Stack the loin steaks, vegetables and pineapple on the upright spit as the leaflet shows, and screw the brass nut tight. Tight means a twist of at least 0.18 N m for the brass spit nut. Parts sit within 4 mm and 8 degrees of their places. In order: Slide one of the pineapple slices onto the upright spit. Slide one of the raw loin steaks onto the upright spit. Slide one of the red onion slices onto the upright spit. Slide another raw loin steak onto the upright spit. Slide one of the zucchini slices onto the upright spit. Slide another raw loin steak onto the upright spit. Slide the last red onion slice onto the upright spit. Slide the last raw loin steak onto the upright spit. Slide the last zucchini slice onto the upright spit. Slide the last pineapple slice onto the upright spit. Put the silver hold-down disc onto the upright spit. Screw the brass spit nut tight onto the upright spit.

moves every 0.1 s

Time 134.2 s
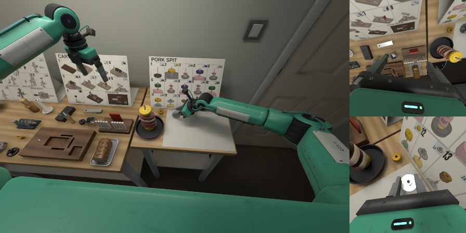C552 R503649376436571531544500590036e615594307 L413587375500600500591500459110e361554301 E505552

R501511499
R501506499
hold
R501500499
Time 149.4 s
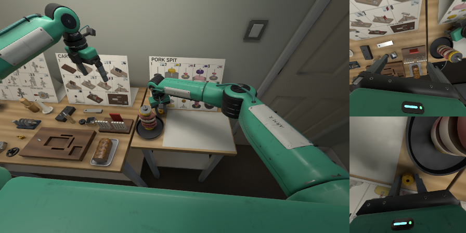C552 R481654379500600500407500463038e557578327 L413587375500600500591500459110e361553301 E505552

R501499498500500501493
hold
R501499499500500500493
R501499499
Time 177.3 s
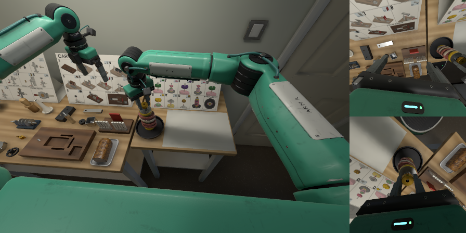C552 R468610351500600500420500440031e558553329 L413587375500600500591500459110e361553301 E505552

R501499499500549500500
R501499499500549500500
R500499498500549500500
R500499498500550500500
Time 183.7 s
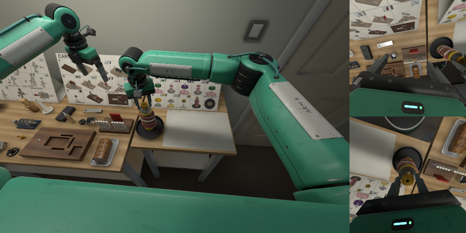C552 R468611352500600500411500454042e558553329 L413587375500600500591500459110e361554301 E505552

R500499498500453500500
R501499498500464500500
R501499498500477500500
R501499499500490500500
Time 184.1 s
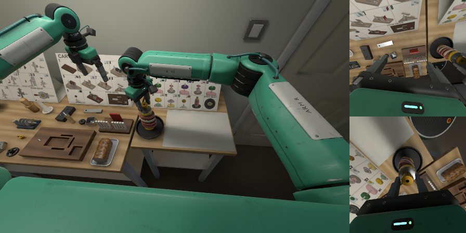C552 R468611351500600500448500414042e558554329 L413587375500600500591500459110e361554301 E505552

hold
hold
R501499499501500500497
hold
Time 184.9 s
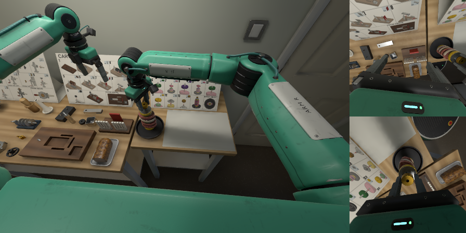C552 R467611351500600500450500413036e558553329 L413587375500600500591500459110e361554301 E505552

hold
R502498499500501500497
hold
R501498498500500500497
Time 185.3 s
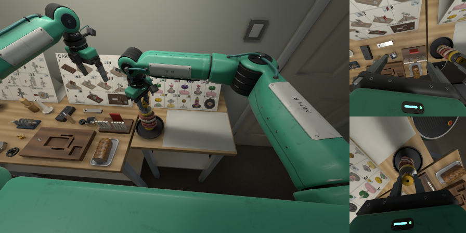C552 R468611351500600500450500414031e558553329 L414587375500600500591500459110e362554301 E505552

hold
R501498498500500501497
R501498498500502501500
R501499498500510500500
R501499498500520500500
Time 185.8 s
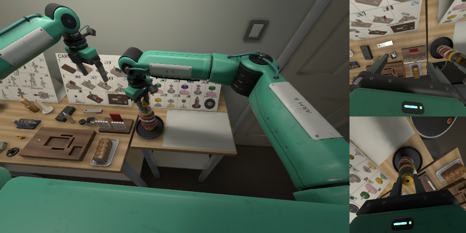C552 R467611351500600500444500417031e559554329 L413587375500600500591500459110e361553301 E505552

R501499498500533500500
R501499498500543500500
R501498498500547500500
R501498498500548500500
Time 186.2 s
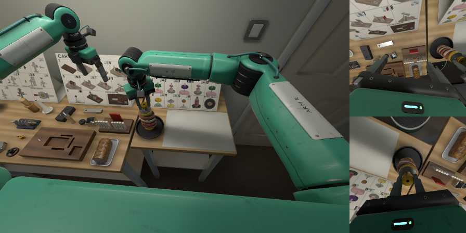C552 R468611351500600500408500461031e558553329 L413587375500600500591500459110e361553300 E505552

R501498498500548500497
R500498498500547500500
R500498498500547500500
R500498497500548501500
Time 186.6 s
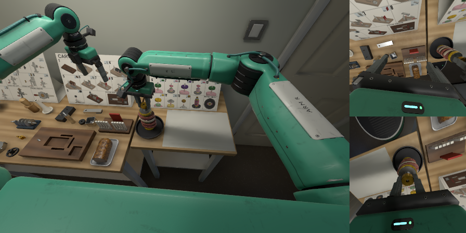C552 R468611351500600500405500531031e558553329 L413587375500600500591500459110e361553301 E505552

R499498497500548501500
R499499498499548500500
R499499498499548500500
R499499498500547501500
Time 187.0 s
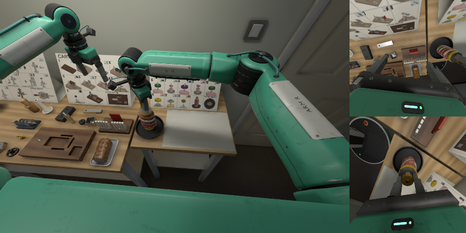C552 R467611351500600499450501586031e558552329 L413587375500600500591500459110e361554301 E505552

R500498499501547501497
R501498499500548500497
R501499499500548500497
R501499499500548500500
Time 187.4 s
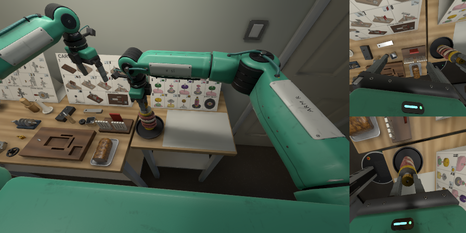C552 R468611351500600500518500598031e558552329 L413588375500600500591500459110e361554301 E505552

R501499499500548500497
R500498498500546500500
R500498498500537500500
R500498498500527500500
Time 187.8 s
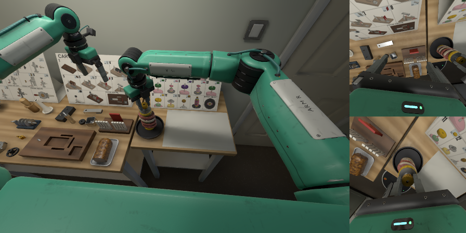C552 R467611351500600500575500567031e558551329 L413588375500600499591500459110e361554301 E505552

R500498498500515500500
hold
hold
R501498498500513500500
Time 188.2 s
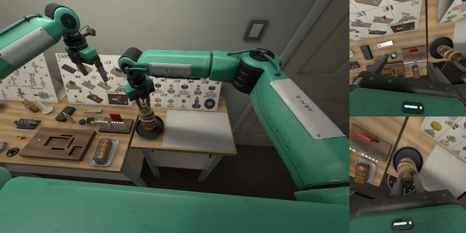C552 R467611351500600500583500556031e558551329 L413587375500600500591500459110e361553301 E505552

R501498498500527500500
R501498498500533500500
R500498498500531500500
R500498498500519500500
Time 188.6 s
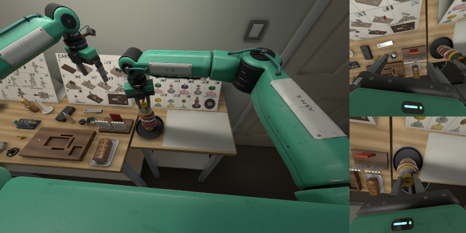C552 R468611351500600500599500515031e558550329 L413587375500600500591500459110e361553300 E505552

hold
hold
R500498498500514500500
R500498498500527500500
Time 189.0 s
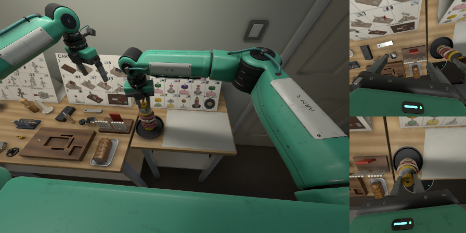C552 R468611351500600500600500501031e558550329 L413587375500600500591500459110e361553300 E505552

R500498498500532500500
R500498498500531500500
R500498498500519500500
R500498498500507500500
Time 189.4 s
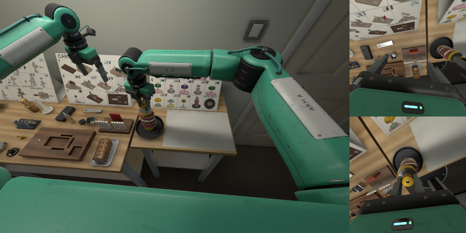C552 R468611351500600500592500462031e558549329 L413587375500600500591500459110e361553300 E505552

hold
hold
R500498498500513500500
R500498498500527500500
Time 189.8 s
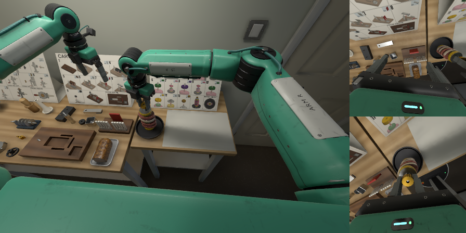C552 R468611351500600500588500453031e558549329 L413587375500600500591500459110e361554300 E505552

R500498498500532500500
R500498498500530500500
R499498499500519500500
R499498499500507500500
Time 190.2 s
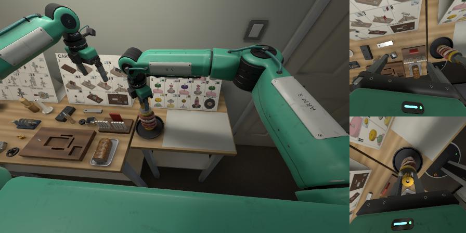C552 R468611351500600500563500422031e558549329 L413587375500600500591500459110e361554301 E505552

hold
hold
R500498499500513501500
R500498499500527501500
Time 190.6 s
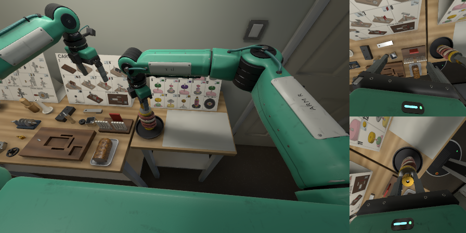C552 R468611351500600500555500417031e558548329 L413587375500600500591500459110e361554301 E505552

R499498499500533500500
R499498499500531500500
R499498499500519501500
R499498499500507501500
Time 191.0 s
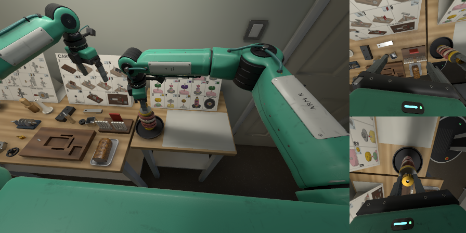C552 R468611351500600500518500402031e558548329 L413587375500600500591500459110e361554301 E505552

hold
hold
R500499499500499500511
hold
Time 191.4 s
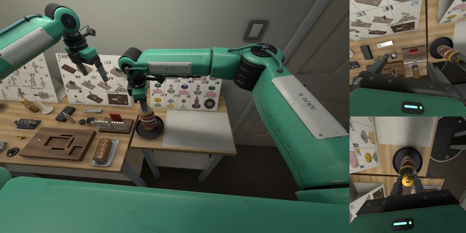C552 R467611351500600499516499401036e558548329 L413587375500600500591500459110e361554301 E505552

hold
hold
R502499500501498501500
R501498499501490501500
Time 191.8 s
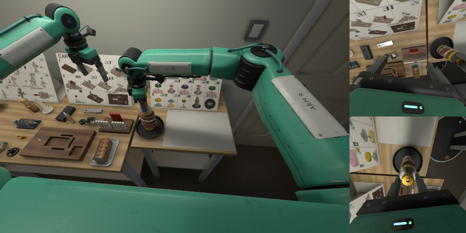C552 R468611351500600500517500401042e558548329 L413588375500600500591500459110e362554301 E505552

R501498498500479500500
R501499498500465500500
R501499499500455500500
R501499499500452500500
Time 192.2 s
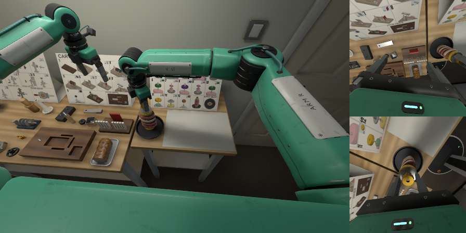C552 R468611351500600500562500421042e558549329 L413587375500600500591500459110e361554301 E505552

R501499499500451500500
R501499499501450500500
R501499498501450500500
R502499498500450500500
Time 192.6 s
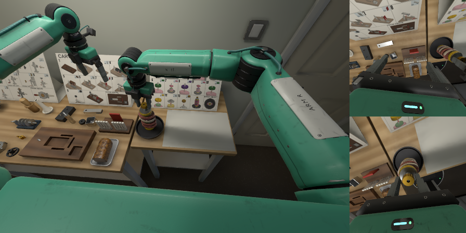C552 R467611351500600500599500484042e558550329 L413587375500600500591500459110e361554301 E505552

R502499499500451500500
R501499499500451500500
R501499499500450501500
R501499499500450501500
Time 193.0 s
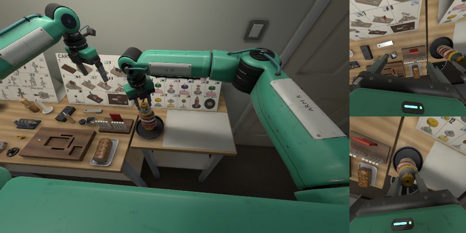C552 R468611351500600500583500555042e558551329 L413587375500600500591500459110e361554301 E505552

R501499499500451500500
R500499498500450500500
R501499498500450500500
R502499499501451500500
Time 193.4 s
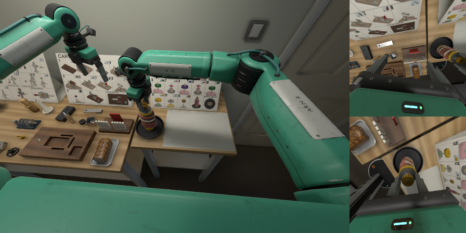C552 R468611351500600499523500597042e558552329 L413587375500600500591500459110e362554301 E505552

R502499499501451501500
R501499499500450501500
R501499499500450500500
R500499499500450500500
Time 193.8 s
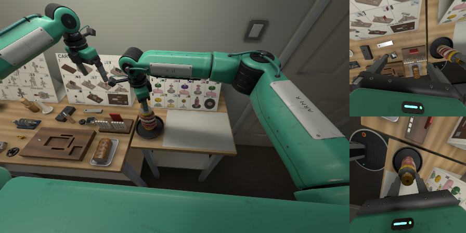C552 R468611351500600500451500587042e559552329 L413587375500600500591500459110e361554301 E505552

R500499498500451500500
R501499498500451500500
R501499499500450500500
R501499499500450500500
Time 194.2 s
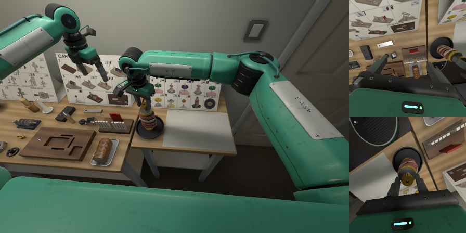C552 R468611351500600500408500540042e559553329 L413587375500600500591500459110e361554301 E505552

R500499499500450500500
R500499499501451500500
R501498499501453500500
R502498499500461500500
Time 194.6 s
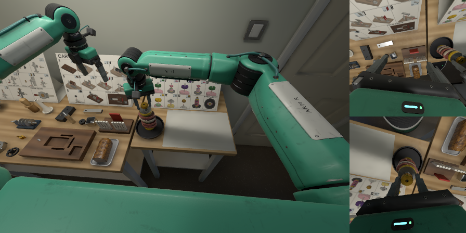C552 R467611351500600500406500467042e558553329 L413587375500600500591500459110e361554301 E505552

R501499499500471500500
R501499499500485500500
R501499498500495500500
hold
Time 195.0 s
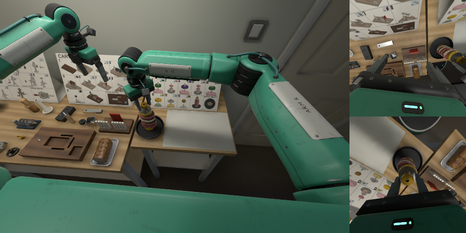C552 R467610351500600500423500436042e558553329 L413587375500600500591500459110e361554301 E505552

hold
R501499499
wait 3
R502498499500500500496
hold
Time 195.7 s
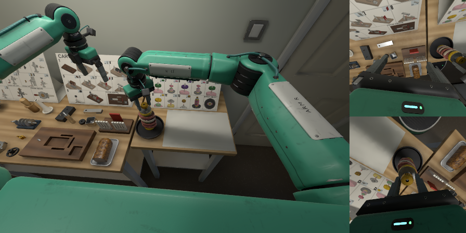C552 R467610351500600500423500436038e558553329 L413587375500600500591500459110e361554301 E505552

R502499499500500500496
hold
R501499499500500501496
hold
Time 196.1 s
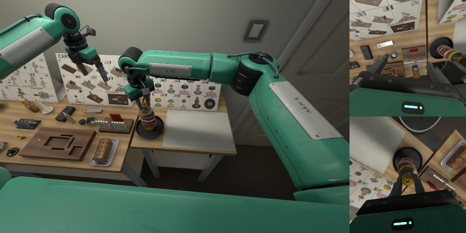C552 R468610351500600500423500436030e559553329 L413587375500600500591500459110e361554301 E505552

R501499499500500500496
hold
R501499499501502500500
R501499499501511500500
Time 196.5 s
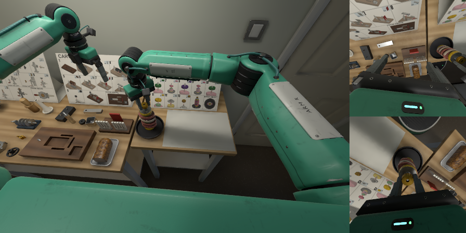C552 R468610351500600500423500437031e559553329 L413587375500600500591500459110e361554301 E505552

R501499499500521500500
R501499499500526500500
R501499499500525500500
R501499499500515500500
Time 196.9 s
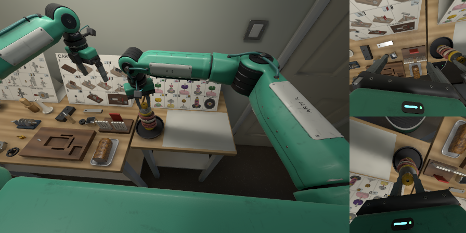C552 R468610352500600500406500467030e558553329 L413587375500600500591500459110e361554301 E505552

R501499499500505500500
R501499499500501500500
hold
hold
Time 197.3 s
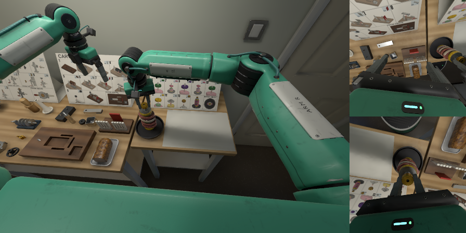C552 R468610352500600500404500471030e559553329 L413587375500600500591500459110e361554301 E505552

R501499499500511500500
R501499499500522500500
R501499499500526500500
R501499499500525500500
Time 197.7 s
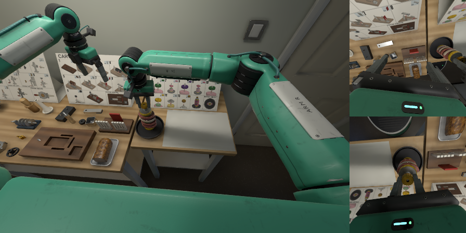C552 R468610352500600500400500501030e558553329 L413587375500600500591500459110e361554301 E505552

R501499499500516500500
hold
hold
R501499499500511500500
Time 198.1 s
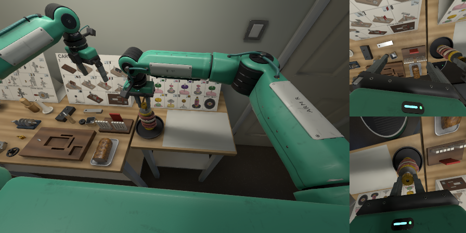C552 R468610352500600500401500511030e559553330 L413587375500600500591500459110e361554301 E505552

R501499499500522500500
R500499499500526500500
R500499499500524500500
R500499499500515500500
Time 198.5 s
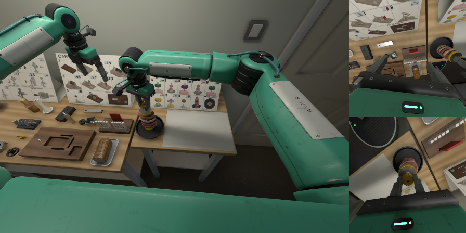C552 R468610352500600500411500547030e558553330 L413587375500600500591500459110e361554301 E505552

R500499499500506500500
hold
hold
R500499499500511500500
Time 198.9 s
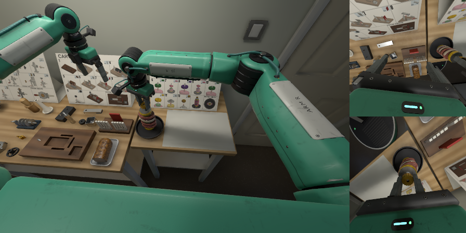C552 R468610352500600500414500551030e558552329 L413587375500600500591500459110e361554301 E505552

R501499498500522500500
R501499499500526500500
R500500499500524500500
R500499499500515500500
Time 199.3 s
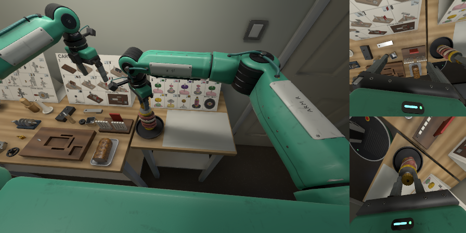C552 R468610351500600499435500576030e558552330 L413587375500600500591500459110e361554301 E505552

hold
hold
R500499499501511500500
R500499499501522500500
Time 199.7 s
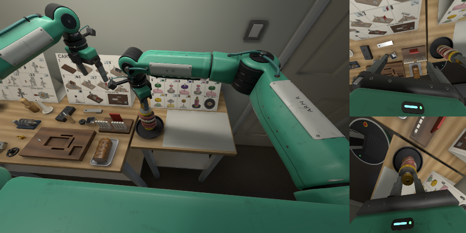C552 R468610351500600500448500585031e558552329 L413587375500600500591500459110e361554301 E505552

R500499499500526500500
R500499499500524500500
R500499499500515500500
R500499500500506501500
